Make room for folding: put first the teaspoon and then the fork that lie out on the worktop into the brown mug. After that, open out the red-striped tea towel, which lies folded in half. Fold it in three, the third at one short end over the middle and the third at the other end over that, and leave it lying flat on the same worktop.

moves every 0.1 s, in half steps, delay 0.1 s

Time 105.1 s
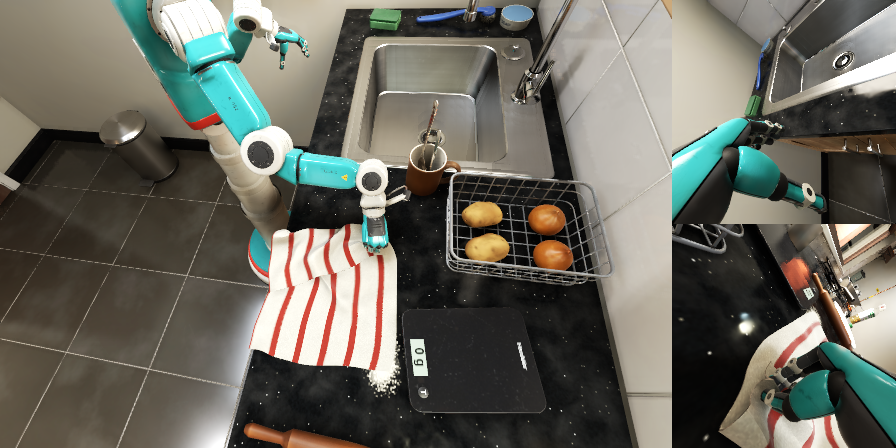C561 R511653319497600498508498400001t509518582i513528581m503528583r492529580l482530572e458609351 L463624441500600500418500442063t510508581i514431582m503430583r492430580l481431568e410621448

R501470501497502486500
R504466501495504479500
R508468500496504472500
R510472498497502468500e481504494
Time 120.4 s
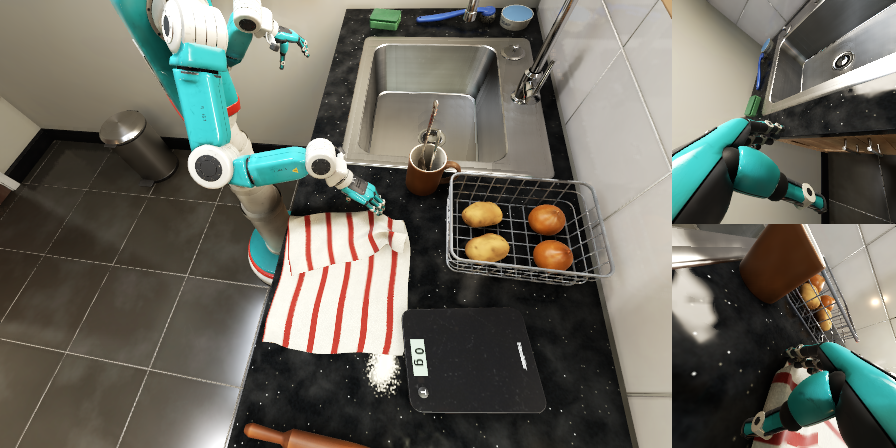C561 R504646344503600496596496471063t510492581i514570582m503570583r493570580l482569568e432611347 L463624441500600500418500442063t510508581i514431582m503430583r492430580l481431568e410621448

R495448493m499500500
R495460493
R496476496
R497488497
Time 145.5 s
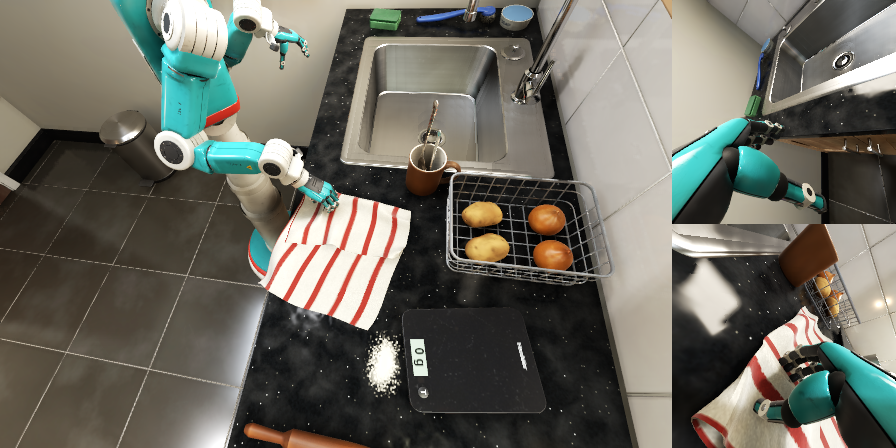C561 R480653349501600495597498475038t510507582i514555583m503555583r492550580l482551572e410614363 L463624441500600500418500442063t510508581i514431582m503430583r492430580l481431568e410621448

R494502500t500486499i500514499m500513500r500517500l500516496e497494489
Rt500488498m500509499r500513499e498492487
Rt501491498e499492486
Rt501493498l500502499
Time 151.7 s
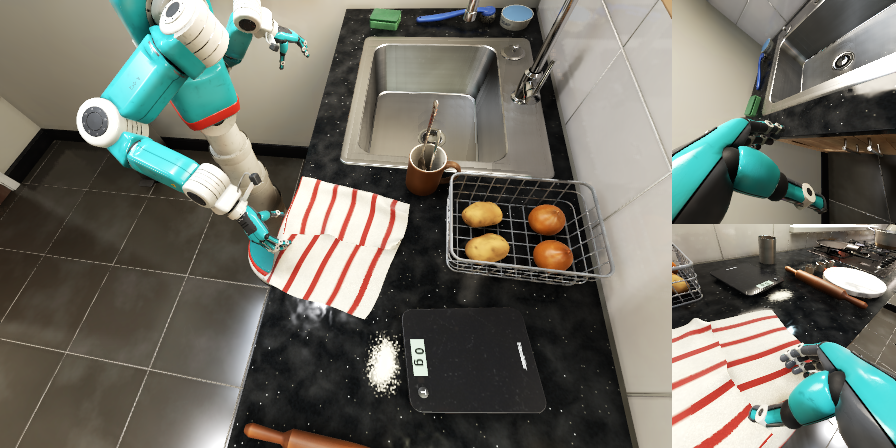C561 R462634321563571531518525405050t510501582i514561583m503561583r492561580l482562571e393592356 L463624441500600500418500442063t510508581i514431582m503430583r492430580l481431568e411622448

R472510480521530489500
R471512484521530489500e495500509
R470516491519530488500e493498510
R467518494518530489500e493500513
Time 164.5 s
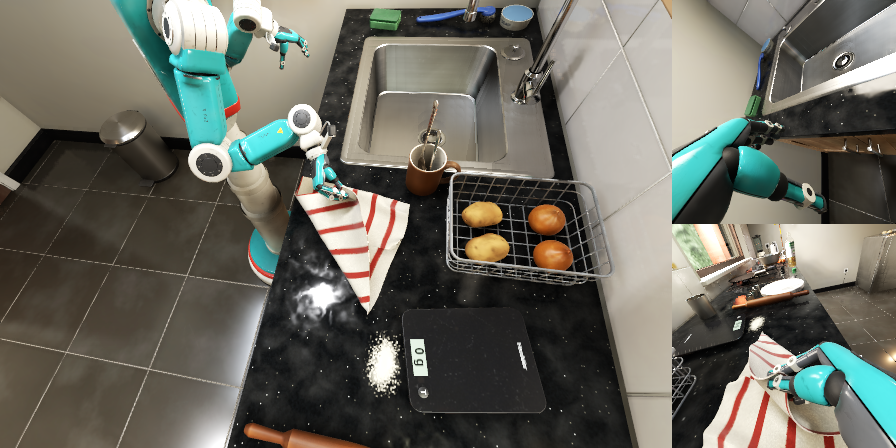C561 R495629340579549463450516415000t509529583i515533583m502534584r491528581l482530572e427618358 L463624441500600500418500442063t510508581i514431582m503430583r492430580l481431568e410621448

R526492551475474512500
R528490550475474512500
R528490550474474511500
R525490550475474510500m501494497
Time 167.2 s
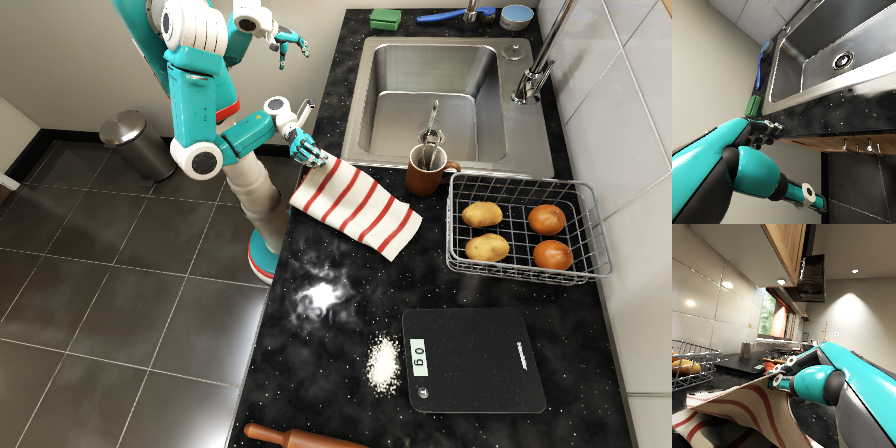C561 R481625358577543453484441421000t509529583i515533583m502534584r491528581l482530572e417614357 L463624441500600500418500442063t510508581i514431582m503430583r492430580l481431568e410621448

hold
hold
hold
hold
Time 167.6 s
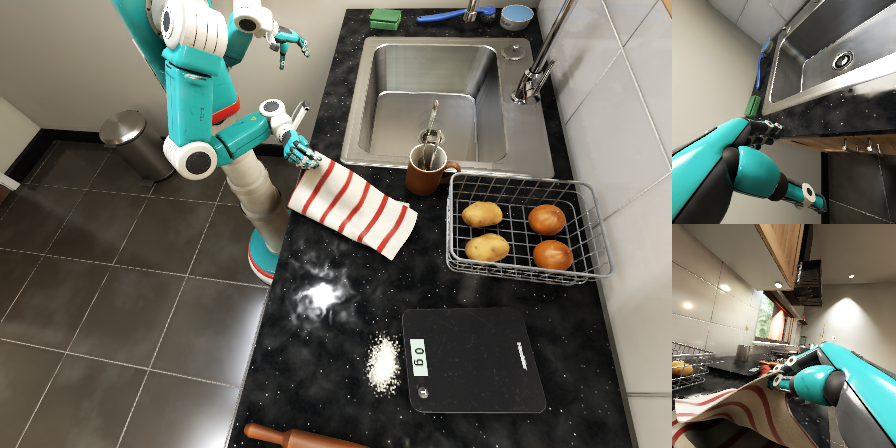C561 R480625358577543452484440422000t509529583i515533583m502534584r491528581l482530572e416614357 L463624441500600500418500442063t510508581i514431582m503430583r492430580l481431568e410621448

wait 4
R490502499499500501500
R483504498497500506500
R471508493498500511500
R463512490496498516500
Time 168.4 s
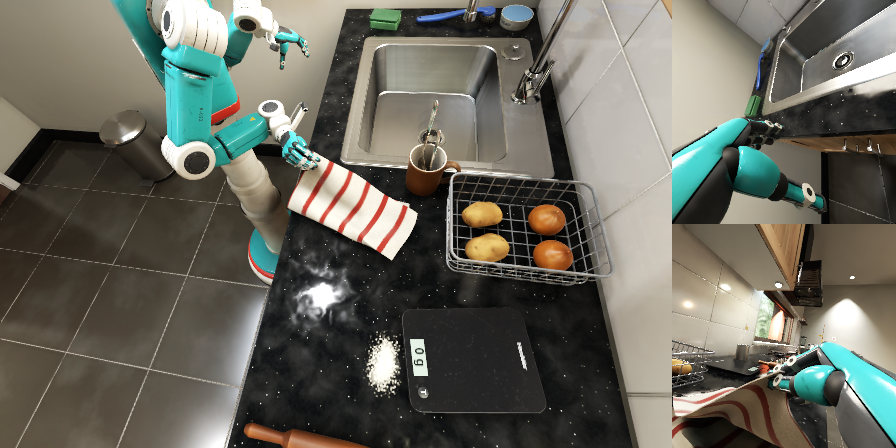C561 R478626357575544451486439422000t509529583i515533583m502534584r491528581l482530572e414612356 L463624441500600500418500442063t510508581i514431582m503430583r492430580l481431568e410621448

R458516489492496517500
R457516490491492516500e478472480
R463518493488486513500
R472518496485478511500
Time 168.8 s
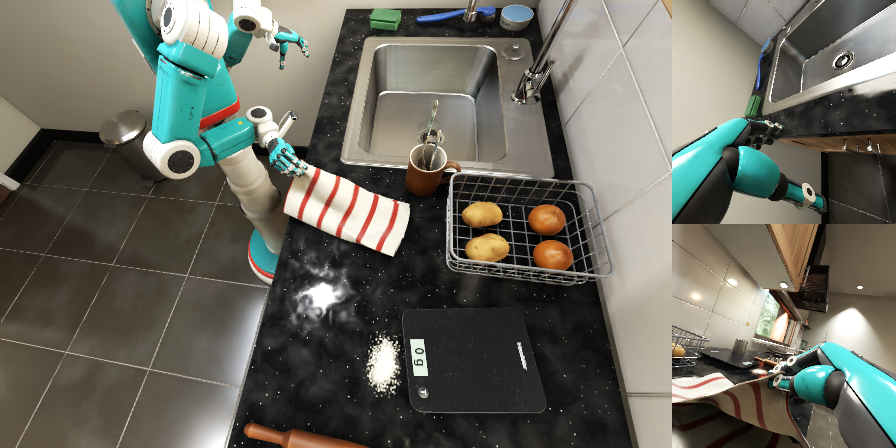C561 R470630355572551452497433425000t509529583i515533583m502534584r491528581l482530572e409607352 L463624441500600500418500442063t510508581i514431582m503430583r492430580l481431568e411621448

R476518497482472508500
R479518497480470506500
R480520498479468505500
R480520498480468504500
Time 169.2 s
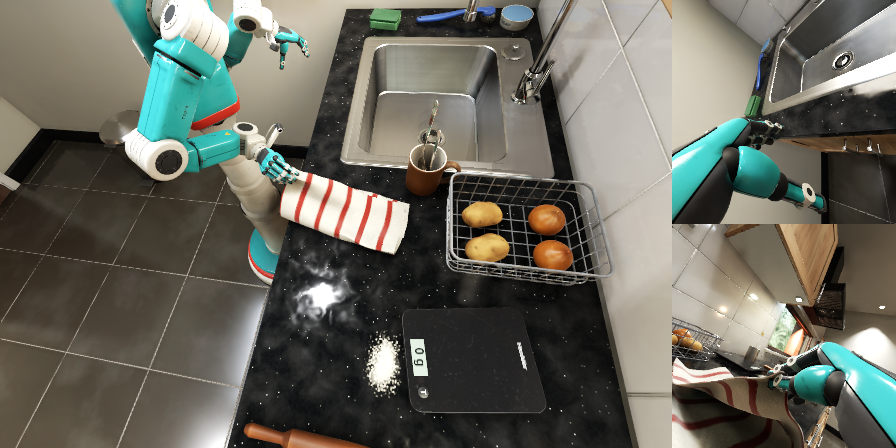C561 R465634354578549460515424436000t509529583i515533583m502534584r491528581l482530572e408601347 L463624441500600500418500442063t510508581i514431582m503430583r492430580l481431568e411621448

R480520498480468504500
R480520498479468505500
R482518499479468505500
R482518499480468504500
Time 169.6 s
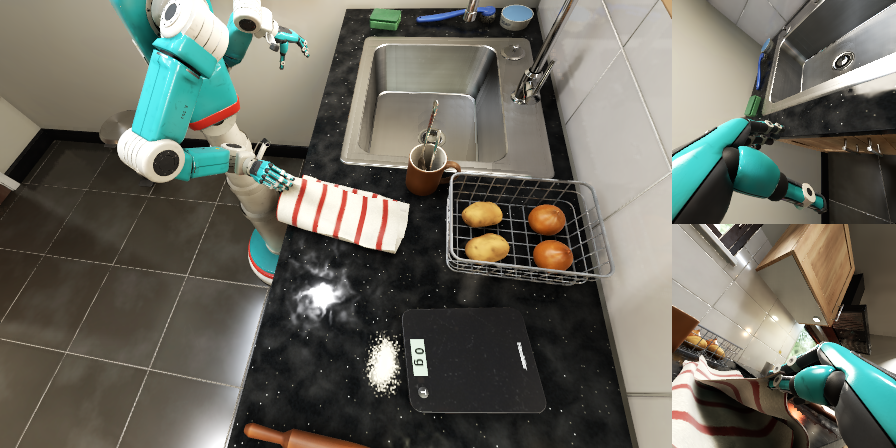C561 R462638354584546473531417454000t509529583i515533583m502534584r491528581l482530572e410598344 L463624441500600500418500442063t510508581i514431582m503430583r492430580l481431568e411621448

R482518499480470504500
R483518498482472505500
R486512498486478503500
R490508499490486502500
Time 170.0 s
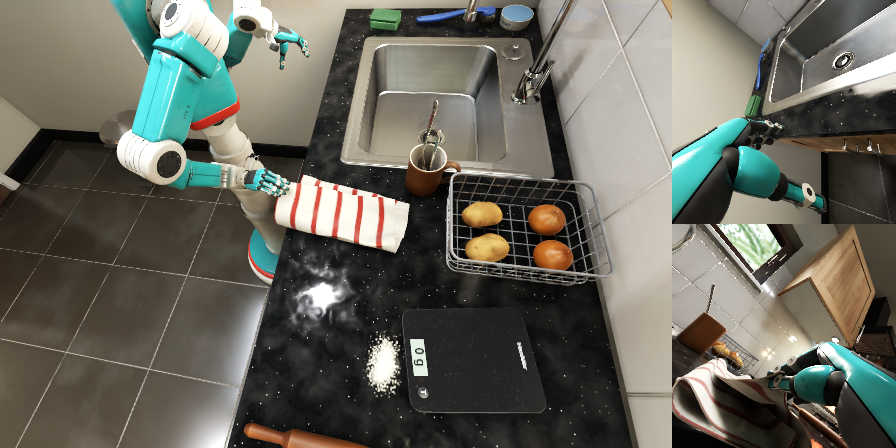C561 R459642354587546485541413473000t509529583i515533583m502534584r491528581l482530572e412597342 L463624441500600500418500442063t510508581i514431582m503430583r492430580l481431568e411621448

hold
hold
hold
hold
hold
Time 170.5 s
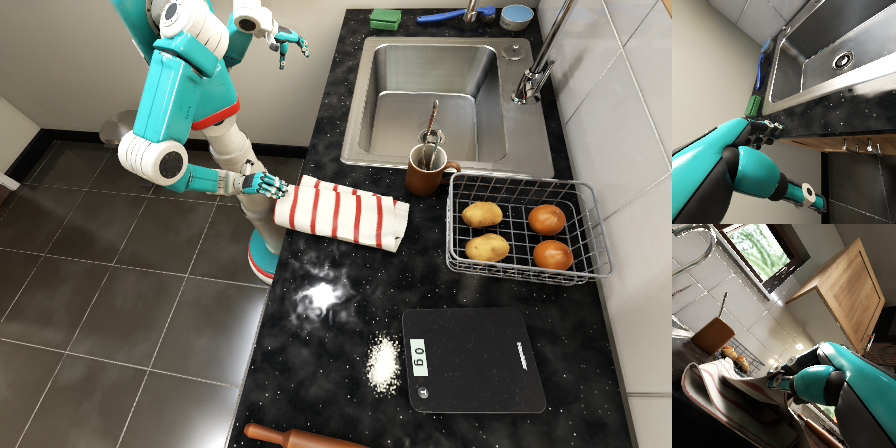C561 R458643354588546487543412477000t509529583i515533583m502534584r491528581l482530572e412597342 L463624441500600500418500442063t510508581i514431582m503430583r492430580l481431568e411621448

R502500507500498500500
R505502515501498499500
R510502528503496497500
R513504536503494497500
R517504540503494497500
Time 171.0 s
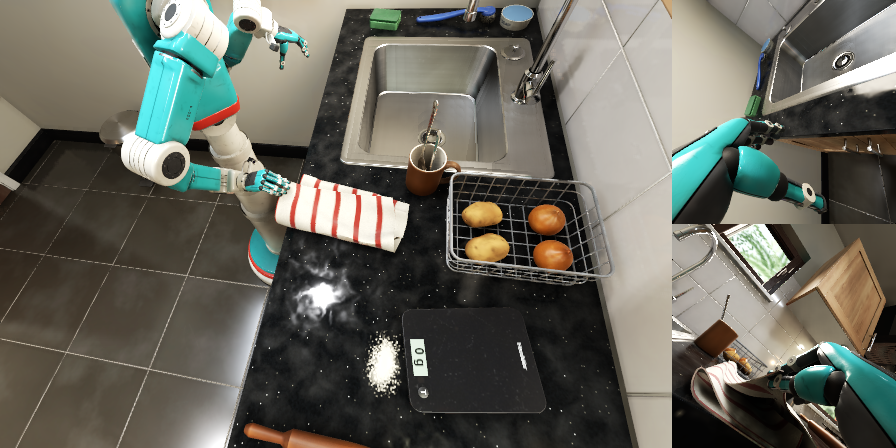C561 R460643358589545489542412477000t509529583i515533583m502534584r491528581l482530572e413600343 L463624441500600500418500442063t510508581i514431582m503430583r492430580l481431568e411621448

R523504540504494498500
R527504536507492498500
R528502529508492500500
R529500524511492500500
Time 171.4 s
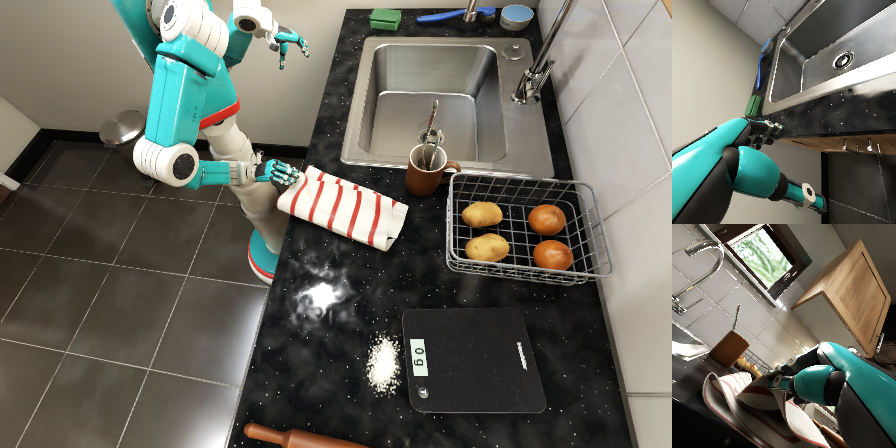C561 R465644366590544496542413476000t509529583i515533583m502534584r491528581l482530572e415604345 L463624441500600500418500442063t510508581i514431582m503430583r492430580l481431568e411621448

R528498520511492500500
R522498515508494500500
R514498508506496500500
R504500504
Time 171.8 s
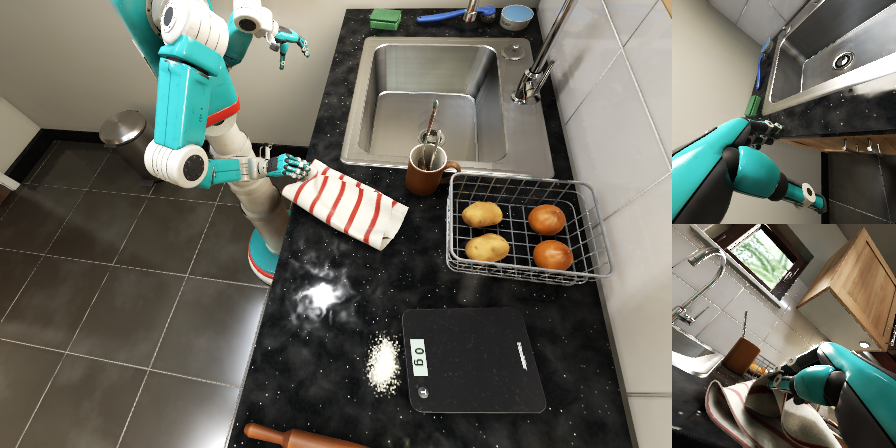C561 R471644370589545503543414472000t509529583i515533583m502534584r491528581l482530572e418605344 L463624441500600500418500442063t510508581i514431582m503430583r492430580l481431568e411621448

hold
hold
R497498500
hold
R500496500500502500500
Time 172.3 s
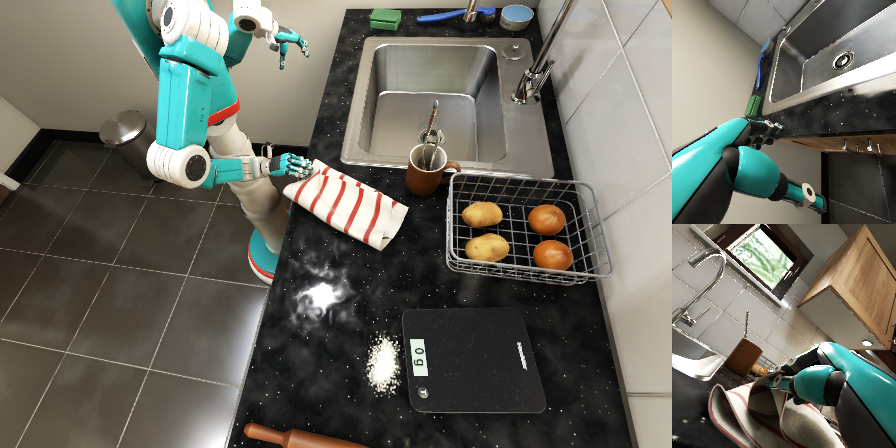C561 R472644370589545504544415471000t509529583i515533583m502534584r491528581l482530572e418605344 L463624441500600500418500442063t510508581i514431582m503430583r492430580l481431568e411621448

R501494499504506498500
R504490496508514497500
R510484493514522494500
R512480490517528494500
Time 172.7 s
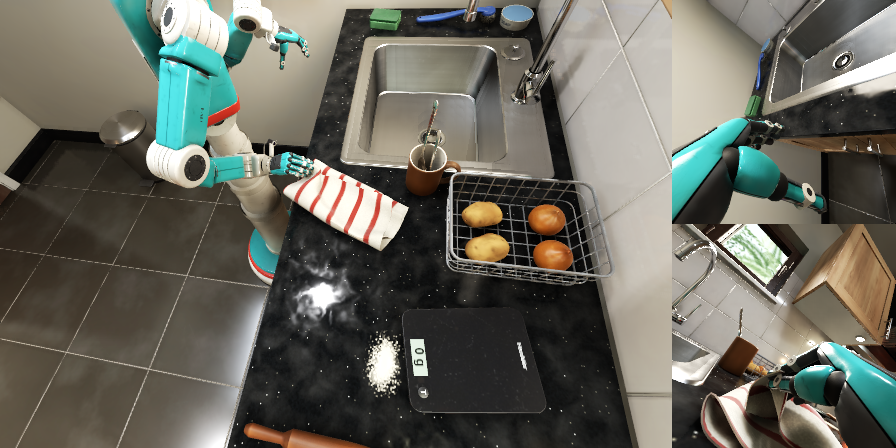C561 R473642369590543498539416462000t509529583i515533583m502534584r491528581l482530572e418606346 L463624441500600500418500442063t510508581i514431582m503430583r492430580l481431568e411621448

R514478491518532492500
R515476489519534491500
R515476489519532491500
R514476488518532492500
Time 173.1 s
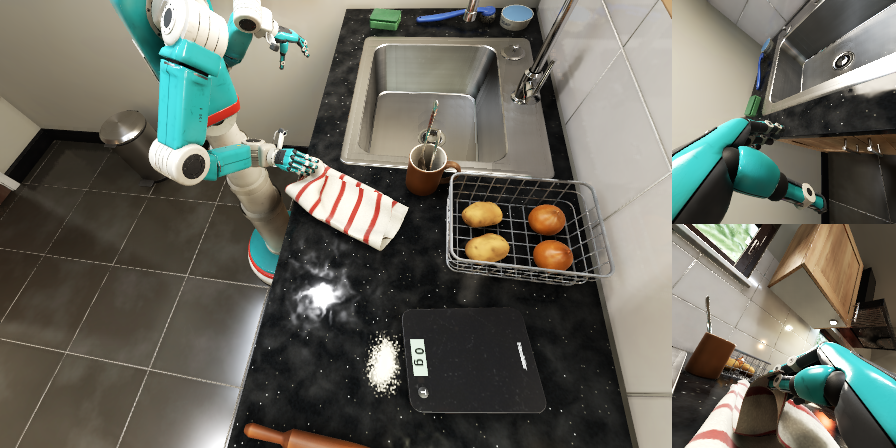C561 R477638366590539482523421444000t509529583i515533583m502534584r491528581l482530572e416609350 L463624441500600500418500442063t510508581i514431582m503430583r492430580l481431568e411621448

R514476488520532494500
R515474489521532492500
R519472491519528491500
R529468489518520489500
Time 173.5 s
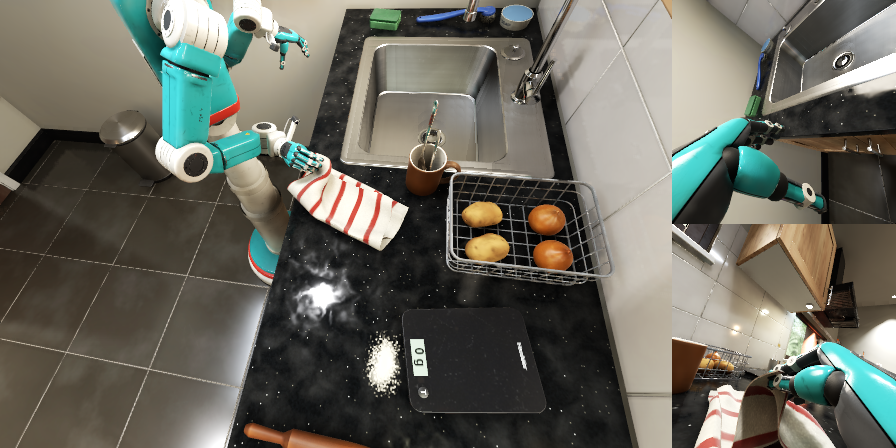C561 R481633364587538468505429430000t510529583i515533583m502534584r491528581l482530572e416613354 L463624441500600500418500442063t510508581i514431582m503430583r492430580l481431568e411621448

R540460486518510489500
R549454485516502488500
R555452485516496488500
R556452486516496488500
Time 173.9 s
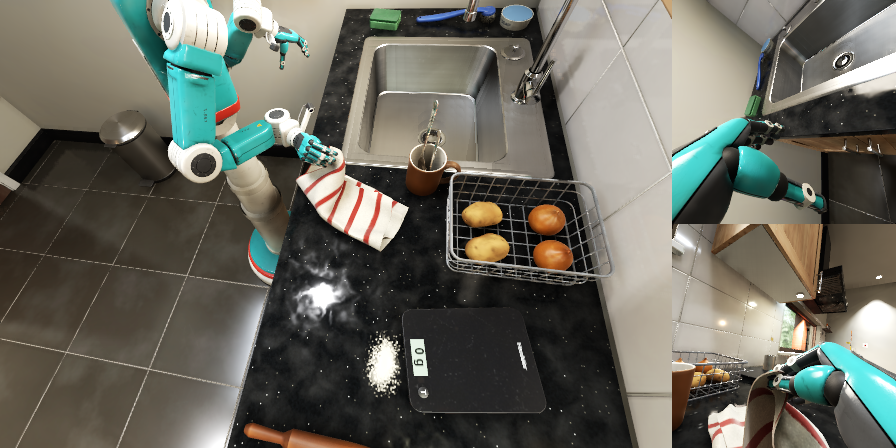C561 R491624361588536469497439421000t510529583i515533583m502534584r491528581l482530572e421614353 L463624441500600500418500442063t510508581i514431582m503430583r492430580l481431568e411621448

R553452486514496488500e543502485
R545458490512496490500
R531470493510496493500
R515482495
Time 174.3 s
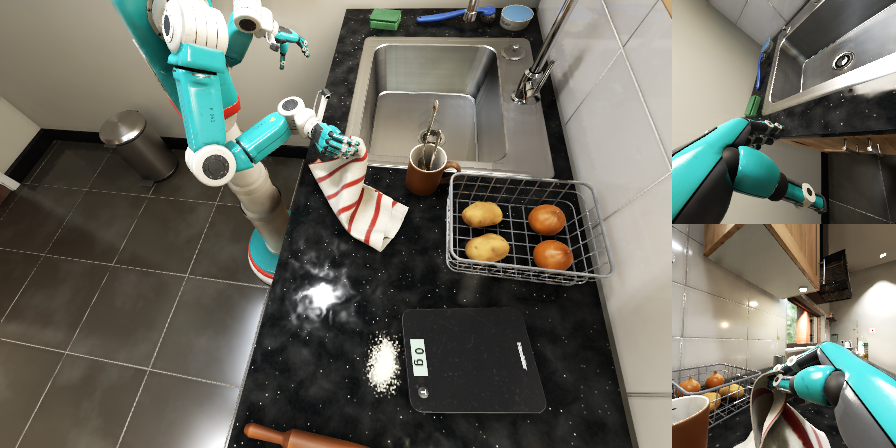C561 R501616359591532475496446416000t510529583i515533583m502534584r491528581l482530572e427614352 L463624441500600500418500442063t510508581i514431582m503430583r492430580l481431568e411622448

hold
hold
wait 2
R497500500501500499500
hold
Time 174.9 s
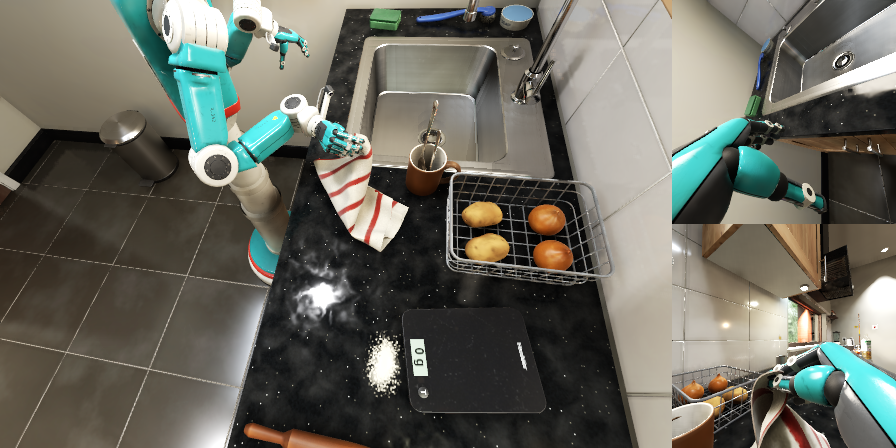C561 R502615358592532476496447415000t510529583i515533583m502534584r491528581l482530572e429614351 L463624441500600500418500442063t510508581i514431582m503430583r492430580l481431568e411622448

hold
hold
R492504503499500501500
R486510509496500504500
R477518517492500506500
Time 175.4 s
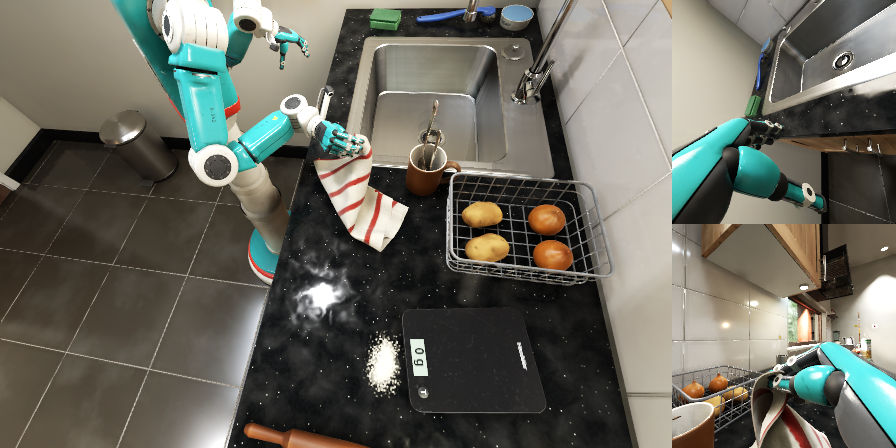C561 R501616358591532476496447415000t510529583i515533583m502534584r491528581l482530572e428615352 L463624441500600500418500442063t510508581i514431582m503430583r492430580l481431568e411622448

R468526523489500509500
R463532526489502512500
R461534527488502513500
R461534527485498513500
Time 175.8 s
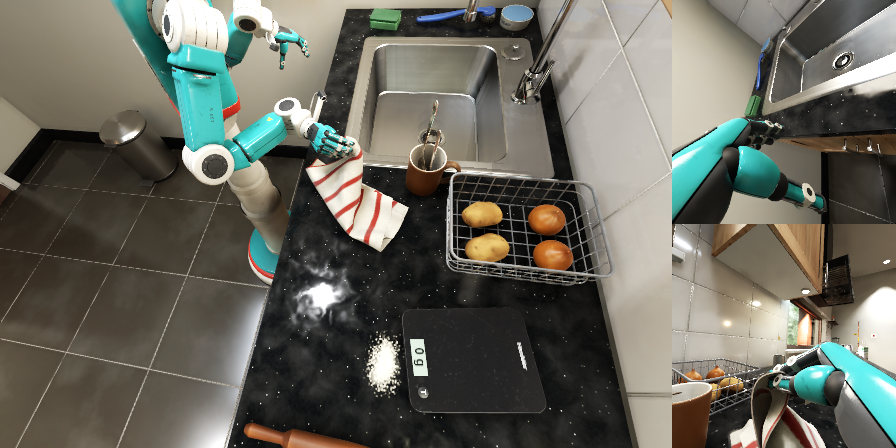C561 R495622363589537472499441420000t510529583i515533583m502534584r491528581l482530572e424616355 L463624441500600500418500442063t510508581i514431582m503430583r492430580l481431568e411622448

R463536523485494513500
R464538518485490513500
R465538514485486513500e488488489
R467536513485482513500
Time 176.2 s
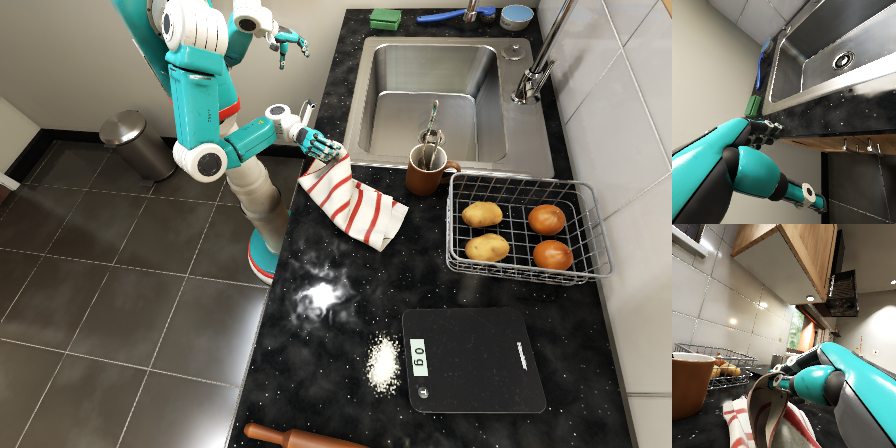C561 R488630367586542472510432427000t509529583i515533583m502534584r491528581l482530572e420614354 L463624441500600500418500442063t510508581i514431582m503430583r492430580l481431568e411621448

R468536511485482513500
R468534511485482513500
R471532508486484512500
R478524507490488507500
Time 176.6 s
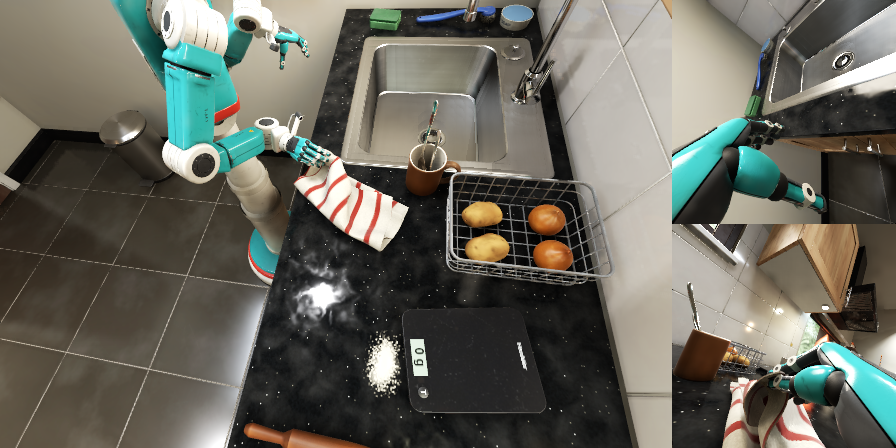C561 R482637370585547478523427436000t509529583i515533583m502534584r491528581l482530572e418612353 L463624441500600500418500442063t510508581i514431582m503430583r492430580l481431568e410621448

R485514505495492506500
R492506503497496503500
R496502502499498501500
hold
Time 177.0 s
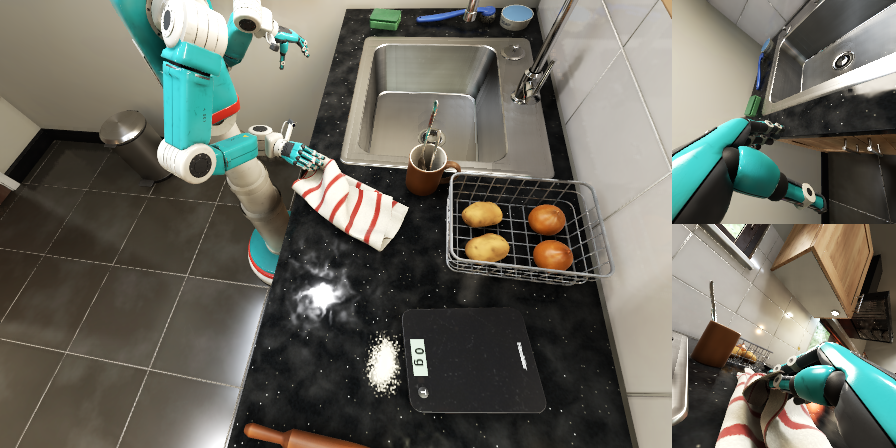C561 R479641371585550481531425441000t509529583i515533583m502534584r491528581l482530572e417611352 L463624441500600500418500442063t510508581i514431582m503430583r492430580l481431568e410621448

hold
R494498497497498500500
R490500496494496500500
R481504491490492502500
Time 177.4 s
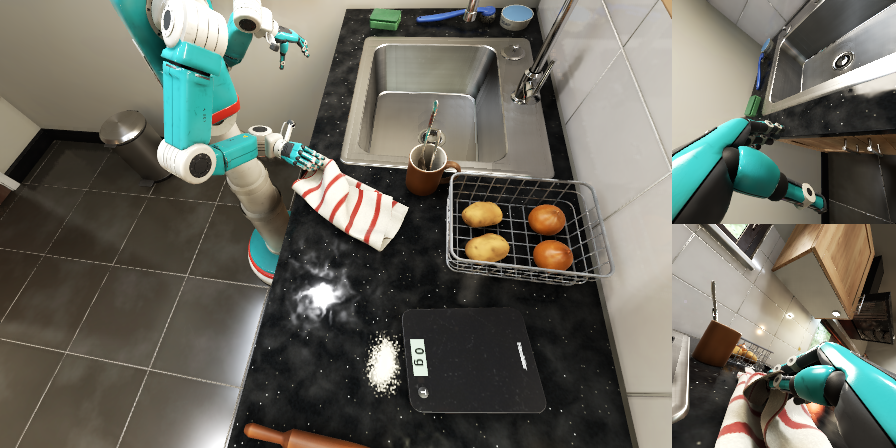C561 R479641370585550481532425442000t509529583i515533583m502534584r491528581l482530572e417611351 L463624441500600500418500442063t510508581i514431582m503430583r492430580l481431568e410621448

R475508488486488503500
R470510486483486504500
R468508487483486504500
R470508486483486504500
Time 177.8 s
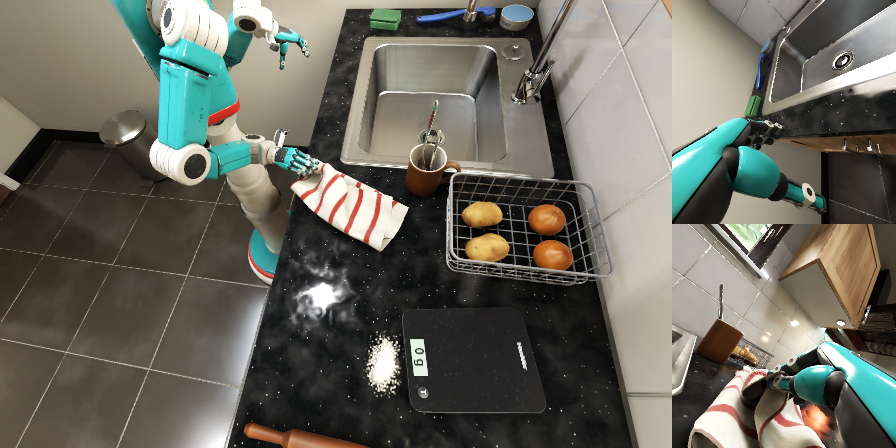C561 R474642368585550483538420454000t509529583i515533583m502534584r491528581l482530572e416607348 L463624441500600500418500442063t510508581i514431582m503430583r492430580l481431568e410621448

R471508487485488502500
R477506490489492500500
R484504494493494502500
hold
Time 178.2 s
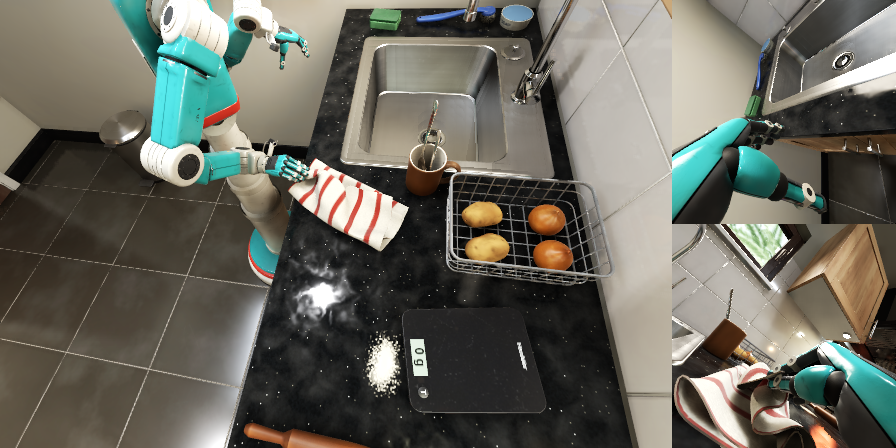C561 R469644365586550485542416465000t509529583i515533583m502534584r491528581l482530572e415605345 L463624441500600500418500442063t510508581i514431582m503430583r492430580l481431568e411621448

hold
R497498500499500499500
hold
hold
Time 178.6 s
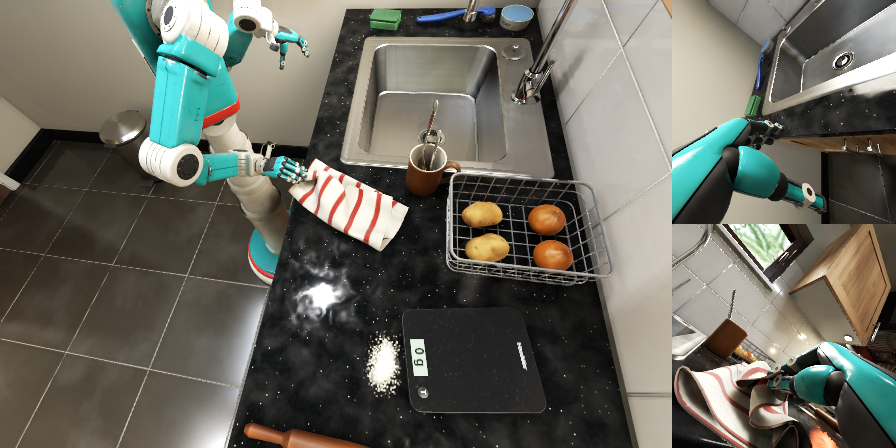C561 R469644365586550485543416466000t509529583i515533583m502534584r491528581l482530572e415604345 L463624441500600500418500442063t510508581i514431582m503430583r492430580l481431568e411621448

R499496501503504500500
R499492501507508498500
R499488501513512495500
R496482502517518494500
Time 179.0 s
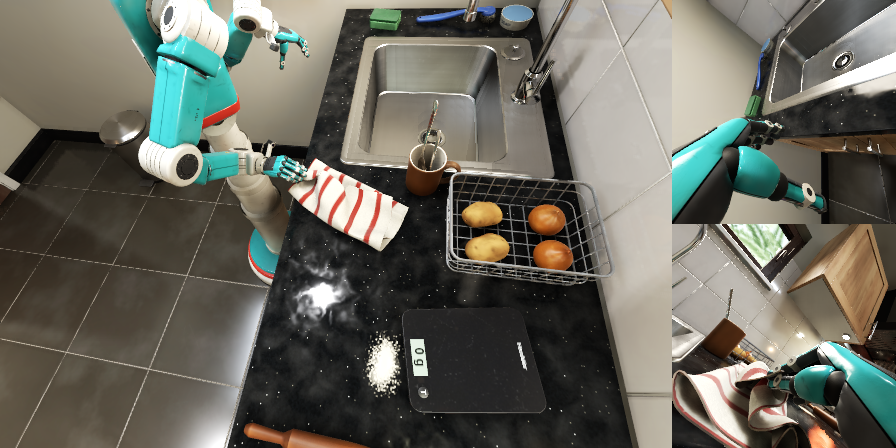C561 R469644365585550484542417463000t509529583i515533583m502534584r491528581l482530572e415605346 L463624441500600500418500442063t510508581i514431582m503430583r492430580l481431568e411621448

R497478503519522491500
R497476503521524492500
R499476501522524491500
R497476500522524491500
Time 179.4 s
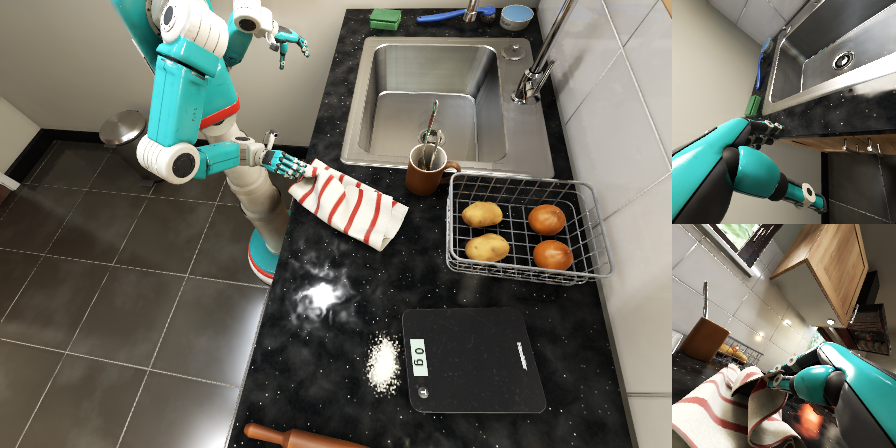C561 R469640365585548478531421447000t509529583i515533583m502534584r491528581l482530572e412606348 L463624441500600500418500442063t510508581i514431582m503430583r492430580l481431568e411621448

R494478500521522492500
R490482499521520492500
R483488495518514492500
R479492494514508494500
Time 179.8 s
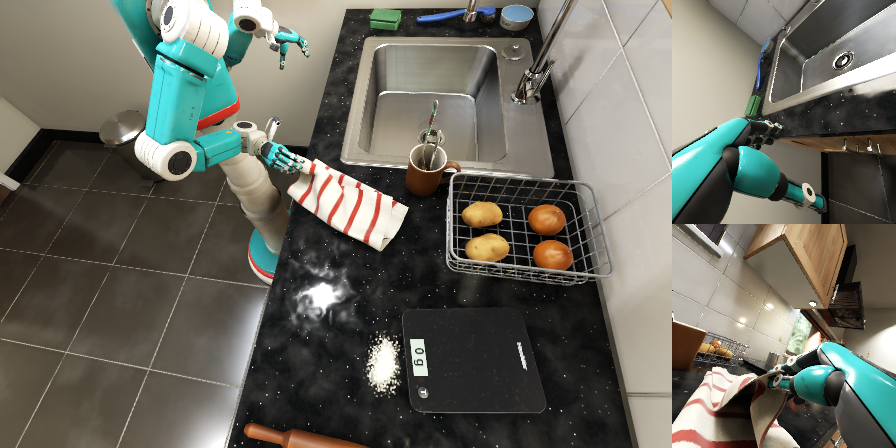C561 R468635365584547472515431430000t510529583i515533583m502534584r491528581l482530572e409606352 L463624441500600500418500442063t510508581i514431582m503430583r492430580l481431568e411621448

R476496491513506495500
R476498491510504495500
R480500492507502498500
R486500495504500498500
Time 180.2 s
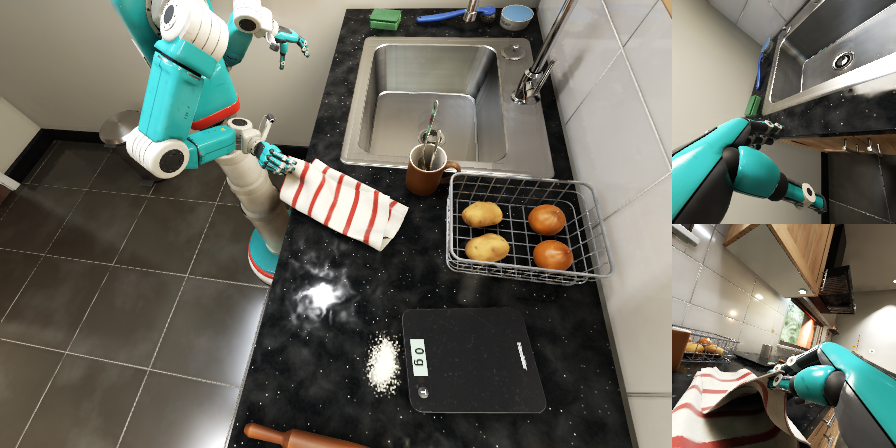C561 R463634363584547472510436424000t510529583i515533583m502534584r491528581l482530572e406604351 L463624441500600500418500442063t510508581i514431582m503430583r492430580l481431568e411621448

hold
hold
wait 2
R499498504497498500500
R500498511494494500500
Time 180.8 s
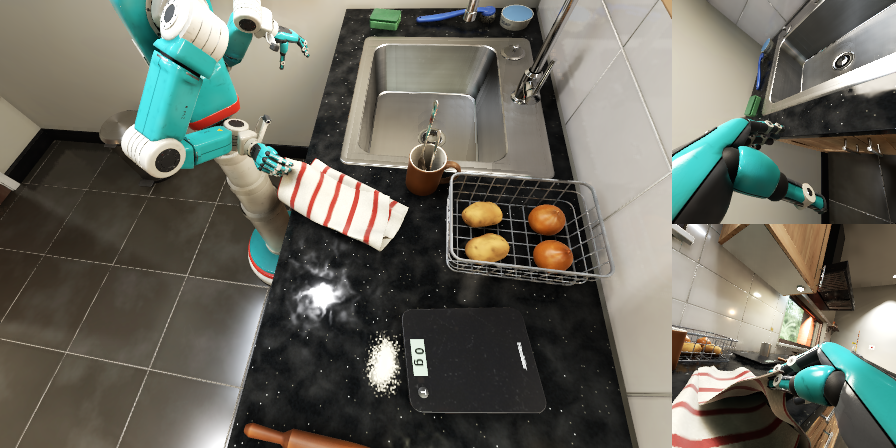C561 R462634363584547473510437423000t510529583i515533583m502534584r491528581l482530572e406603351 L463624441500600500418500442063t510508581i514431582m503430583r492430580l481431568e411621448

R505500521489488503500
R510500528485484505500
R511500532480482506500
R508504532478480507500
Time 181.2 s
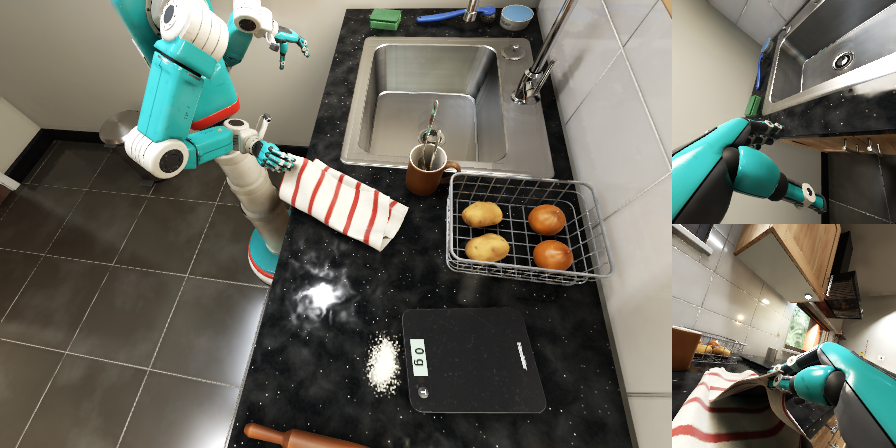C561 R464634367585547477519431430000t509529583i515533583m502534584r491528581l482530572e407605351 L463624441500600500418500442063t510508581i514431582m503430583r492430580l481431568e411621448

R507512528476480505500
R502518524473480505500
R498522520471480505500
R498526517471478505500
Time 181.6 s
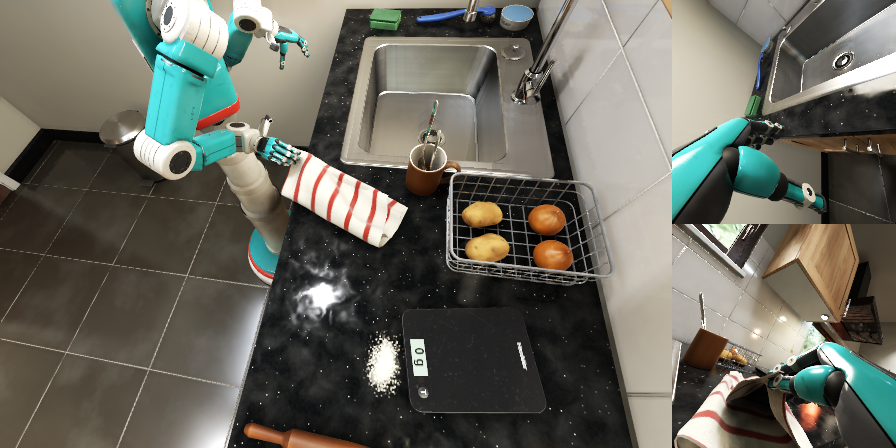C561 R466637372586546480529422445000t509529583i515533583m502534584r491528581l482530572e409607352 L463624441500600500418500442063t510508581i514431582m503430583r492430580l481431568e411621448

R496526516472478507500
R496524513472480507500
R496524510472482507500
R495520509476484505500
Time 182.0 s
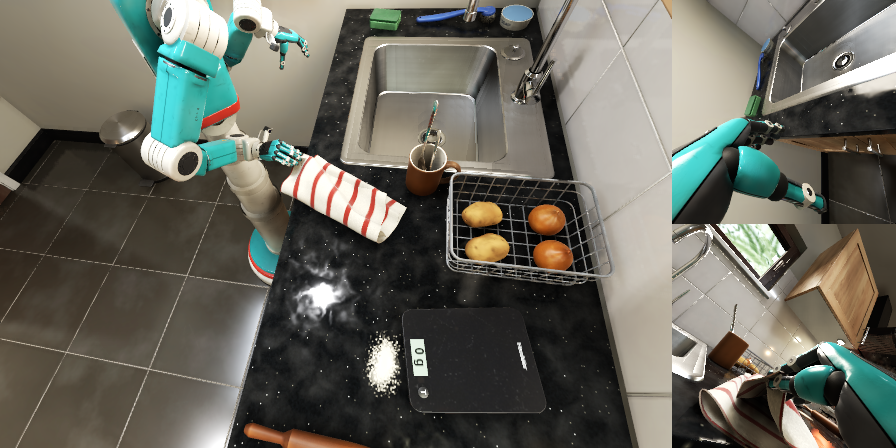C561 R466642376587546483540414468000t509529583i515533583m502534584r491528581l482530572e412608352 L463624441500600500418500442063t510508581i514431582m503430583r492430580l481431568e411621448

R495514506482488505500
R496510504487492502500
R496506502494496500500
R497500500
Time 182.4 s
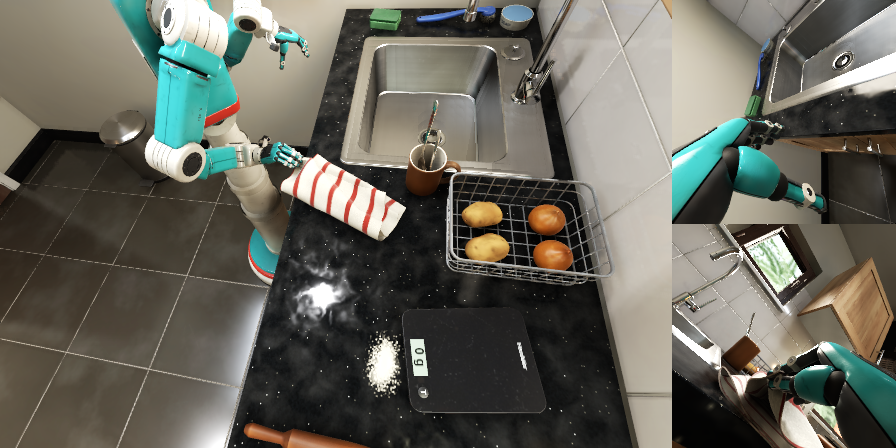C561 R465646377587547485544412485000t509529583i515533583m502534584r491528581l482530572e413609351 L463624441500600500418500442063t510508581i514431582m503430583r492430580l481431568e411621448

hold
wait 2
Rt502512496i498495498m500497498r500503500l499502500
R499498501499498501500t501498500i499505501m500507500r499512502l497511502
R501496501t501482500i499518501m500515500r499524501l498520501
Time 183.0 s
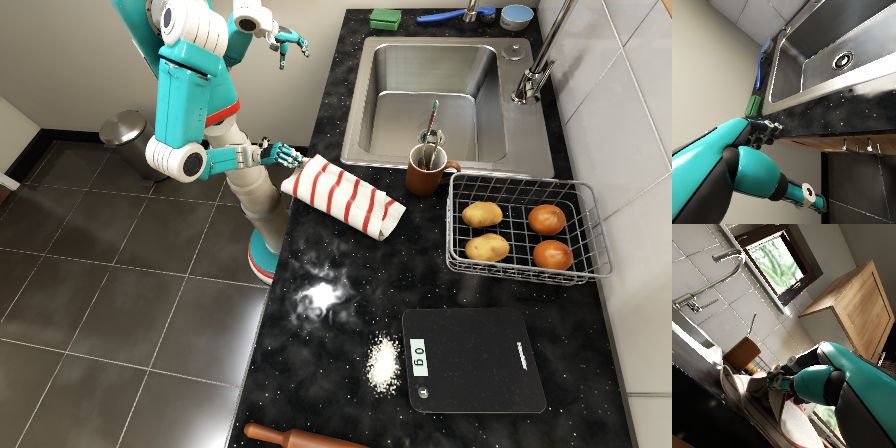C561 R465646377587547485545412485000t509529583i515534583m502534584r491529580l482531572e414609351 L463624441500600500418500442063t510508581i514431582m503430583r492430580l481431568e411621448

R503494500t502480500i500521500m501521499r500525500l500524500
R503492500499498499500t501478499i499520499r501515499
R503492500t500488499r501507498
R503494500499496501500i499504498r501503499l501504499
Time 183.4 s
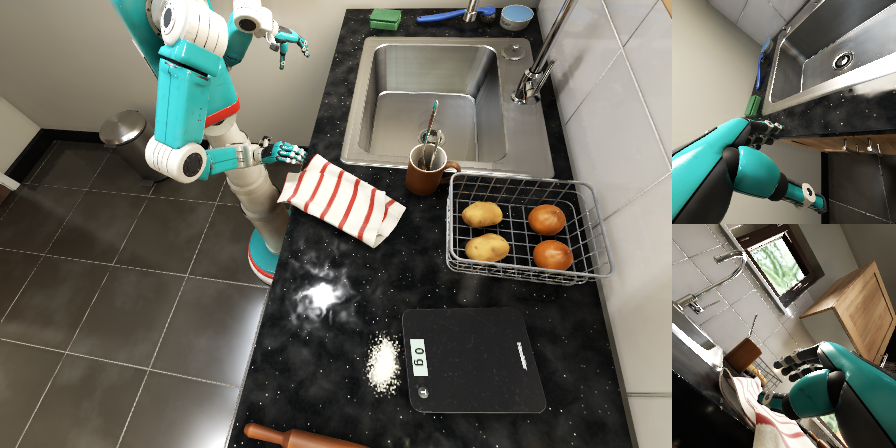C561 R466645377587547486545412487036t510509583i514554584m503554583r491554581l481556573e414608350 L463624441500600500418500442063t510508581i514431582m503430583r492430580l481431568e411621448

R503494500
R503494503499494501500
R502492507497490503500
R501492514493486505500
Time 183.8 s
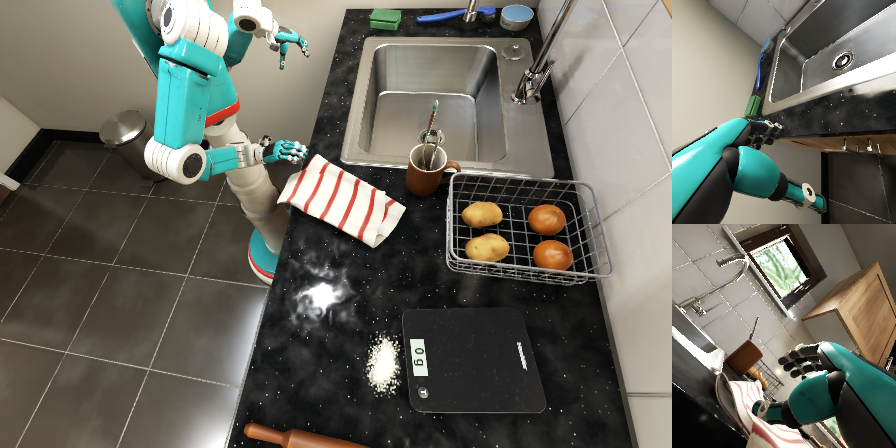C561 R467644378587548489547412489041t510505582i513556582m503556583r492556580l481558572e415607348 L463624441500600500418500442063t510508581i514431582m503430583r492430580l481431568e411621448

R501494520492482506500
R504490522493482507500
R506482520496484510500
R510472512499494516500
